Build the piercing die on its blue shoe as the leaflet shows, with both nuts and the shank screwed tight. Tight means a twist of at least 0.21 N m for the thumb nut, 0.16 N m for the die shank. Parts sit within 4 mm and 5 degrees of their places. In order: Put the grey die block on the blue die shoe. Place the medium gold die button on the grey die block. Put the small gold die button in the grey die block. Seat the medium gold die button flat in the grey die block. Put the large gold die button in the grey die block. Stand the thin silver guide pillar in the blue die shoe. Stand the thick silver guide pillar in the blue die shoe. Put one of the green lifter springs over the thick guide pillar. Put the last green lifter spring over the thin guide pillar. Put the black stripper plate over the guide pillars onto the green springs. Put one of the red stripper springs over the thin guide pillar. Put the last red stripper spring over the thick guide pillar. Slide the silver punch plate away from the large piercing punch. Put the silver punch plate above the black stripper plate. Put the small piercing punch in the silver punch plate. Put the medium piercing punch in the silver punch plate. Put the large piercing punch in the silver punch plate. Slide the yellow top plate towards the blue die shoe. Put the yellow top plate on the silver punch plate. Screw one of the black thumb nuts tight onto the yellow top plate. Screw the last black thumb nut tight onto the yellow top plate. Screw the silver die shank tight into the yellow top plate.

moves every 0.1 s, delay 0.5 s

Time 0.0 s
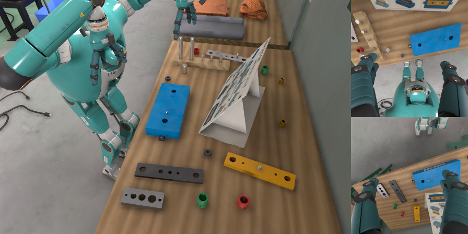C545 R446623425501600500545500589126t500425646i512574647m488574647e393600386 L511618487499600500455500411126t500575645i512426647m488426647e507585556

hold
L500500503
L500500508e499496509
L500500518e498493520
L501499529e499495530
L502500541e501501540
L502500551e499503549
L501504559
L501510563
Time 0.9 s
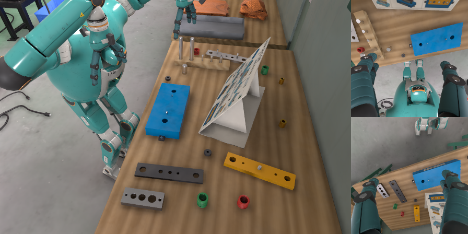C545 R446623425501600500545499589126t500425646i512574647m488574647e393600386 L511618490499600500455500411126t500575645i512426647m488426647e507583561

L502521562
L502532560
L502537553501500500500
L502536543
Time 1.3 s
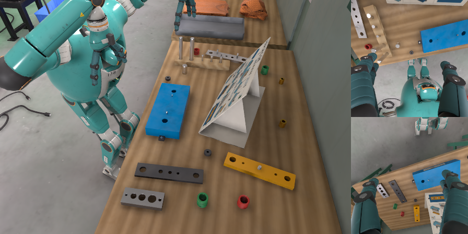C545 R446623425501600500545499589126t500425646i512574647m488574647e393600386 L512618512500600500455499411126t500575645i512426647m488426647e506585582

L501529530
L500520519
L500510510
hold
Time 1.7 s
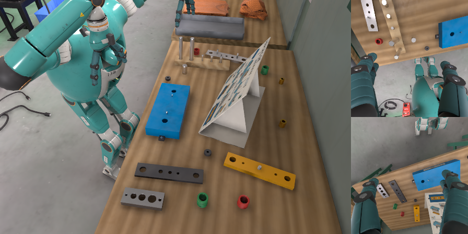C545 R446623425501600500545499589126t500425646i512574647m488574647e393600386 L512629535500600500455500411126t500575645i512426647m488426647e503592602

L500501500
hold
hold
B504502496
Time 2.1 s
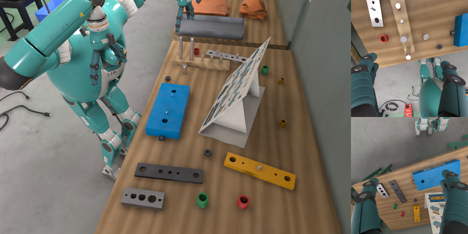C545 R446623425501600500545499589126t500425646i512574647m488574647e393600386 L513640547500600500455500411126t500575645i512426647m488426647e496598616

B514506485
B527510471
B539515458
B549518448
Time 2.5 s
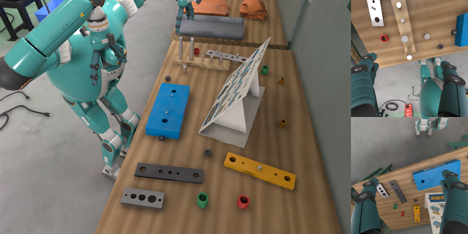C545 R446623425501600500545499589126t500425646i512574647m488574647e393600386 L513640547500600500455500411126t500575645i512426647m488426647e495598617

L503501499500500500500 B555520442
B556520441
B553519443
B547517449
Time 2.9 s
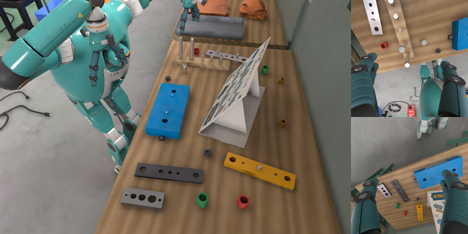C545 R448623420501600500552499585126t500425646i512574647m488574647e393600386 L525640537500600500448500415126t500575645i512426647m488426647e513598608

B538514459
B526510472
B512505486
hold
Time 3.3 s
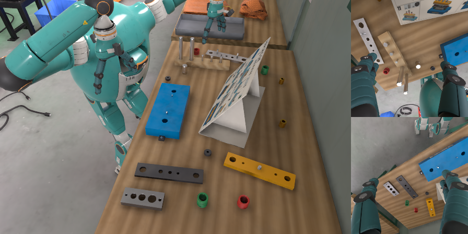C545 R455623410501600500565500576126t500425646i512574647m488574647e394600385 L549641513500600500435500424126t500575645i512426647m488426647e543598589

hold
hold
hold
hold
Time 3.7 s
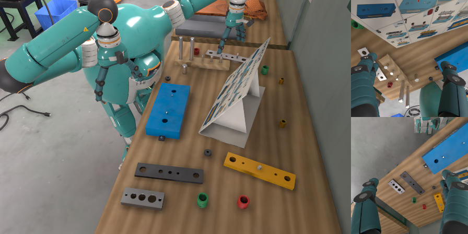C545 R459623401500600500573500569126t500425646i512574647m488574647e395600384 L563641494500600501427500431126t500575645i512426647m488426647e570598566

hold
L499499501
hold
hold
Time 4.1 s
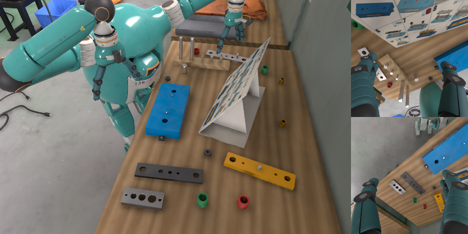C545 R457623402501600500573499569126t500425646i512574647m488574647e394600384 L562640495500600500427500431126t500575645i512426647m488426647e569598567

R501504496500499500500t500501500i500499500m500499500
R502510491500497500500t500510500i500490500m500490500e495501501
R504519484500495500500t500512500i500488500m500488500e492501502
R507527476500492500500t500511500i500489500m500489500
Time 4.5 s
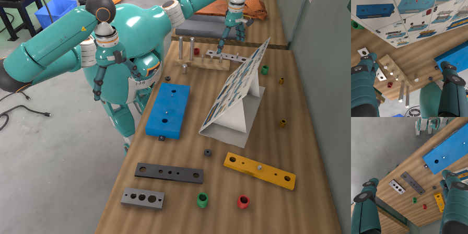C545 R457623402501600500573499569126t500425646i512574647m488574647e394600384 L562640495500600500427500431126t500575645i512426647m488426647e569598567

R510537466500489500500t500508499i500490499m500490499
R512544458500487500500t500507500i500490500m500490500
R514546452500485500500t500506500i500496500m500496500
R515546449499483500500t500506500i500496500m500496500
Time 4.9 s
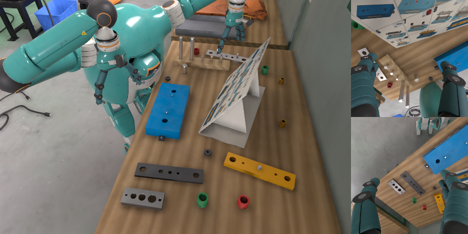C545 R459627398501600500570499572115t500433646i512565647m488565647e393601384 L562640495500600500427500431126t500575645i512426647m488426647e569598567

R516547447499482499500t500503501i500494500m500494500
R516547447499483499500t500498500i500498500m500498500e516519493
R514547450499484500500t500501500i500499500m500499500
R513544455499485500500t500509500i500493500m500493500
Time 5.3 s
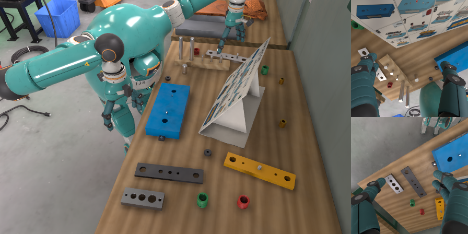C545 R464645381500600501555499583095t500442646i512554647m488554647e393609382 L562640495500600500427500431126t500575645i512426647m488426647e569598567

R511540463499488500500t500522499i500484499m500484499
R509532471499491499500t500503500i500498500m500498500
R506522481499494499500t500494499i500506500m500506500
R504513489499496500500
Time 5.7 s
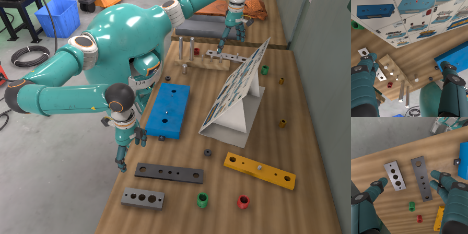C545 R470662361500600501535499594090t500444646i512551647m488551647e398616379 L562640495500600500427500431126t500575645i512426647m488426647e569598567

R502506495
hold
hold
Ri500501500m500501500
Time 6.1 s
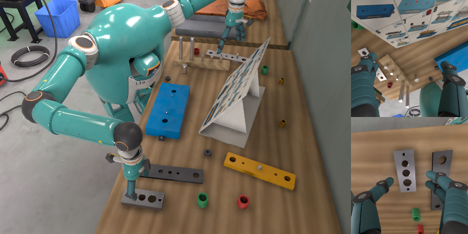C545 R475679345501600501518499598076t500453646i512546647m488546647e407625377 L562640495500600500427500431126t500575645i512426647m488426647e569598567

Rt500508500i500496500m500496500
R501503500500500499500
R501508500t500506500i500495500m500495500
R502514500i500495500m500495500
R503518501500500499500i500495500m500495500
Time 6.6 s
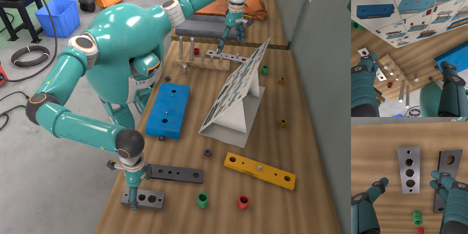C545 R475680344500600500517500599088t500447645i512551647m488551647e408626377 L562640495500600500427500431126t500575645i512426647m488426647e569598567

R502520501i500495500m500495500
R501520500t500502500i500495500m500495500
R500516500t500503500i500495500m500495500
R500510500t500505500i500495500m500495500
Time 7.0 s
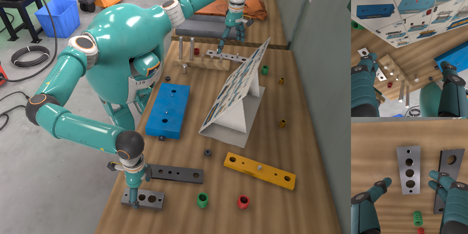C545 R476684344501600500517500599076t500454645i512547647m488547647e408627377 L562640495500600500427500431126t500575645i512426647m488426647e569598567

R500505500t500505500i500495500m500495500
Rt500505500i500495500m500495500
Rt500505500i500495500m500495500
Rt500505500i500495500m500495500
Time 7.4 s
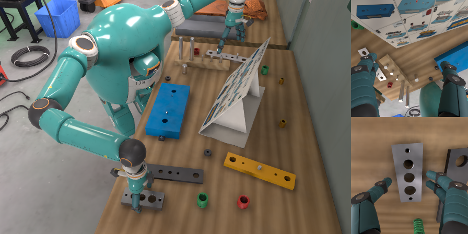C545 R476691344502600500517499599070t500454645i512542647m488542647e408631377 L562640495500600500427500431126t500575645i512426647m488426647e569598567

Rt500505500i500495500m500495500
Rt500505500i500495500m500495500
Rt500505500i500500499m500500499
Rt500506499i500495499m500495499
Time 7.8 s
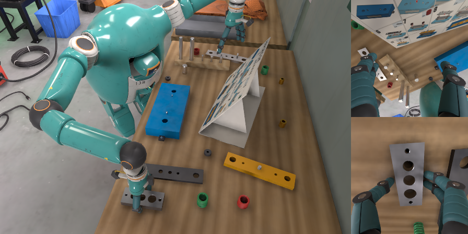C545 R476693344502600500517499599058t500461645i512536647m488536647e408632377 L562640495500600500427500431126t500575645i512426647m488426647e569598567

Rt500519495i500484496m500484496
Rt500530489i500474493m500474493
Rt500533487i500472491m500472491
Rt500534487i500471491m500471491
hold
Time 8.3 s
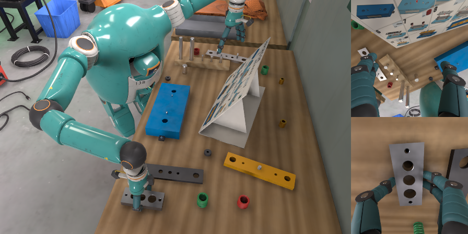C545 R476693344502600500517499599051t500466645i512533647m488533647e408632377 L562640495500600500427500431126t500575645i512426647m488426647e569598567

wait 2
R500495500499500500500
R501489502499501500500e500491499
R502478508499503500500
R503468515500506500500
R506457525500511499500
R507455534500515500500
R509461545500519500500
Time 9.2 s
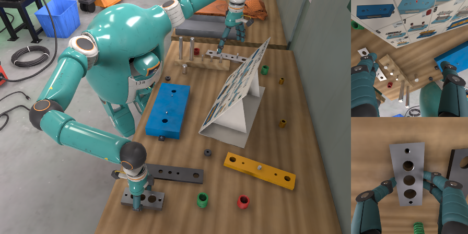C545 R476693344502600500517500599048t500467645i512532646m488532646e408631377 L562640494500600500427500431126t500575645i512426647m488426647e569598567

R510471553500523500500
R512480559500526500500e507491500
R512488561500527500500e511492500
R512494563501527500500e517495500
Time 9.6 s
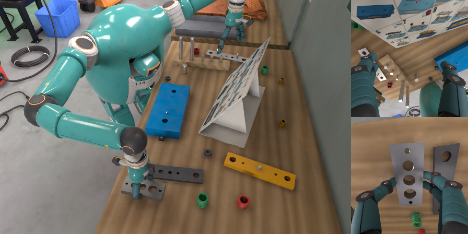C545 R478679352502600499529500596048t500467645i512531646m488532646e406624377 L562640494500600500427500431126t500575645i512426647m488426647e569598567

R512496562501527500500e522497500
R512499562501527500500e528499500
R512498563501527500500e533499501
R512497563501527500500e538499503
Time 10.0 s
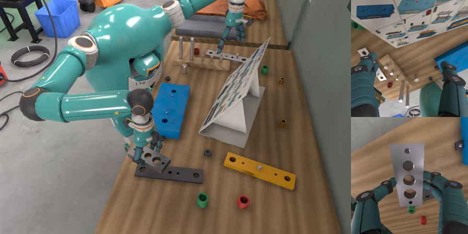C545 R482669376501600498560501580048t500467645i512532646m488532646e408620377 L562640494500600500427500431126t500575645i512426647m488426647e569598567

R512497562500527500500e544496507
R512498561501527500500e546495510
R511497559501526500500e547495514
R510497552501524500500e543495515
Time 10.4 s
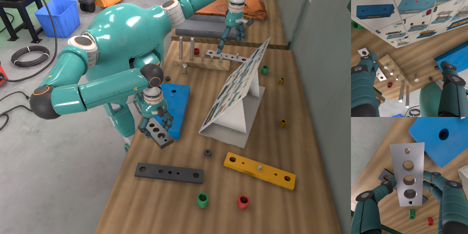C545 R486669399501600498584501554048t500467645i512532646m488532646e415619377 L562640494500600500427500431126t500575645i512426647m488426647e569598567

R508498544501520500500e536494516
R505504534501515500500e528499513
R505506524500511499500e520501510
R502510514501507500500e512505506
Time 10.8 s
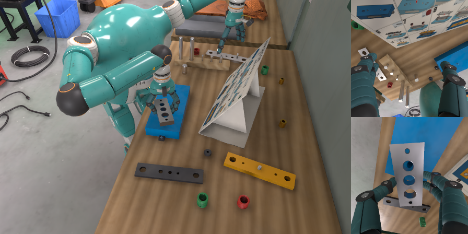C545 R492669429499600498599501512048t500467645i512532646m488532646e439618382 L562640495500600500427500431126t500575645i512426647m488426647e569598567

R502507507e505503503
hold
R500499500500500500500
hold
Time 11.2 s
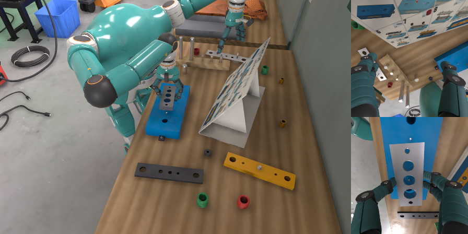C545 R495671447499600499599501485048t500467645i512532646m488532646e453618388 L562640495500600500427500431126t500575645i512426647m488426647e569598567

hold
R500500500500500499500
R500504501
R499508501501501499500
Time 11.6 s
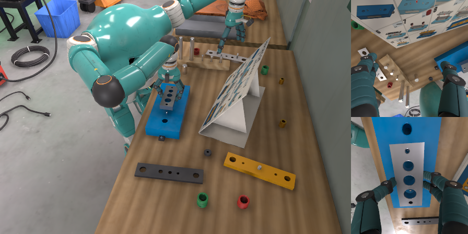C545 R495674449499600499598501481048t500467645i512532646m488532646e454619388 L562640495500600500427500431126t500575645i512426647m488426647e569598567

R499510501502501498500
R499510500
R500508500
R500506500
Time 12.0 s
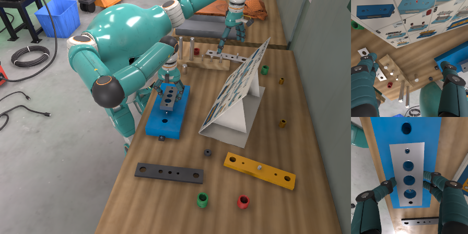C545 R495676449499600499598500481048t500467645i512532646m488532646e454620388 L562640495500600500427500431126t500575645i512426647m488426647e569598567

R500504500
R500501500
hold
hold
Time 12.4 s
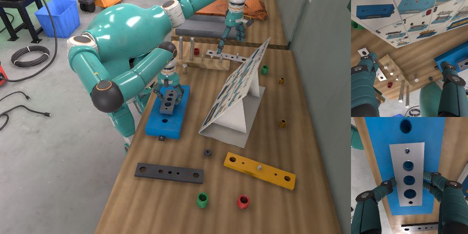C545 R495680449501600501598499480048t500467645i512532646m488532646e453623387 L562640494500600500427500431126t500575645i512426647m488426647e569598567

R500499500t500526492i500478494m500478494 L504495503t500496500i500504500m500504500
R500497500t500509498i500492499m500492499 L510489507t500488500i500512500m500512500
R500493500t500499500i500501500m500501500 L519478512t500488500i500512500m500512500
R500487499t500496500i500504500m500504500 L529469516t500490500i500511500m500511500
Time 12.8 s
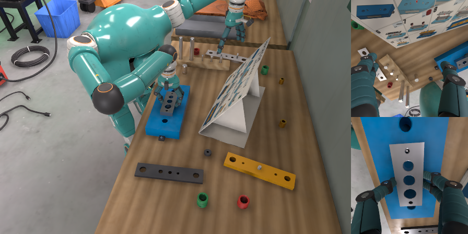C545 R495683449501600501598499480048t500467645i512531646m488532646e453625387 L562640495500600500427500431126t500575645i512426647m488426647e569598567

R497476495t500496500i500504500m500504500 L540462519t500493500i500511500m500511500
R494470489t500495500i500505500m500505500 L547462520t500494500i500511500m500511500
R490472481t500491500i500510500m500509500 L549469517t500494500i500511500m500511500e497489496
R487477474m500508500 L549479513t500494500i500511500m500511500e495483494
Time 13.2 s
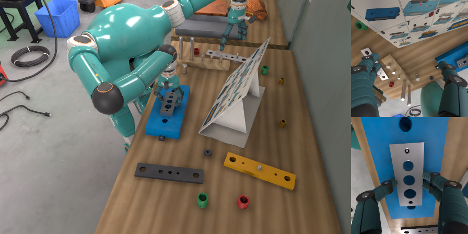C545 R495682449501600501598499480046t500468645i512531647m488531647e453625387 L565637497500600500427500431117t500568646i512434647m488434647e569598568

R482483464t500495501 L552486509t500493500i500511500m500511500e498485488
R476490454499500501500m500503500 L556494505t500492500i500511500m500511500
R472497446 L559503499t500491500i500512500m500512500
R471500444 L560511493t500491500i500511500m500511500
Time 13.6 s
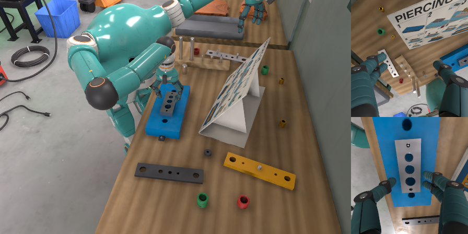C545 R494672446502600501598499480056t500463645i512535647m488535646e450619386 L583621505499600500427499431094t500558646i512447647m488447647e568597569

R471500443e436497497 L555521489t500491500i500505500m500505500
R471500443e440494503 L548532487t500492500i500504500m500504500
R471500444 L539541488501500498500t500489500
R472500446 L530548489t500496499i500506499m500506499
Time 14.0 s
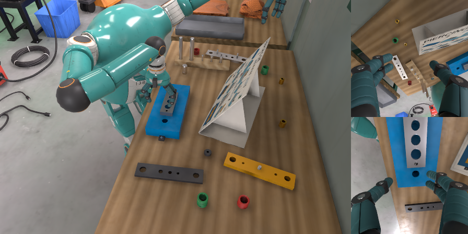C545 R485666429501600500598499480069t500456646i512543646m488542646e432616380 L606617508499600499427499431074t500550646i512459647m488459647e567592564

R475500453499500501500 L518550492t500485497i500514497m500514497
R480500462 L509550496t500497499i500502499m500502499
R486499473 L503550499i500497500m500497500
R491499483 L501550499t500503501
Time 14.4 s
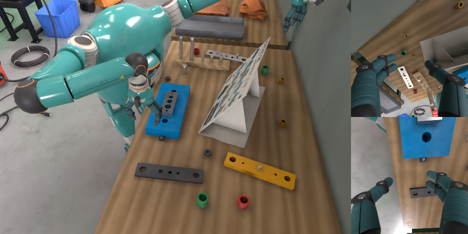C545 R471666401501600501598499480069t500456646i512543646m488542646e399614379 L630630503499600500427499431054t500538646i512467647m488467647e573594544

R495500491 L500549499e504514509
L500549500i500498501m500498501e503511506
R500500499 L500545500
L500539500
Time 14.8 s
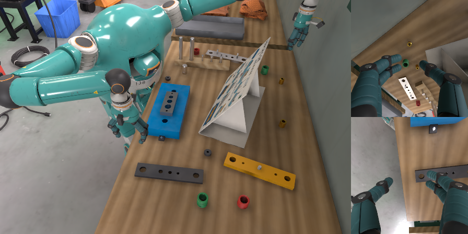C545 R462665384501600500598499480069t500456646i512543646m488542646e387613383 L635651501500600501427500431040t500531645i512473646m488473646e576603545

L500529500
L500519500
L500509500
L500503500
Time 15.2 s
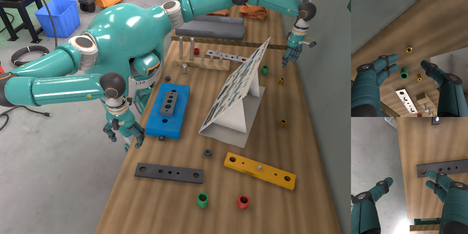C545 R461666382501600500598499480069t500456646i512543646m488542646e386613383 L635672501500600501428500431046t500532645i512469647m488469647e577609547

hold
hold
L500505500t500495500i500505500m500505500
L500510500
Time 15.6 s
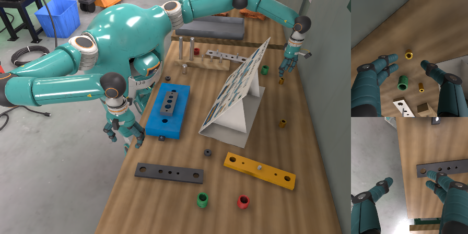C545 R461665382501600500598499480069t500456646i512543646m488542646e386613383 L635682501500600500428500431046t500532645i512469647m488469647e578612547

L500517500i500505500m500505500
L501521499500500501500t500495500i500506500m500506500
L501519500t500496500i500505500m500505500
L500513500t500496500i500505500m500505500
L500507500t500496500i500506500m500506500
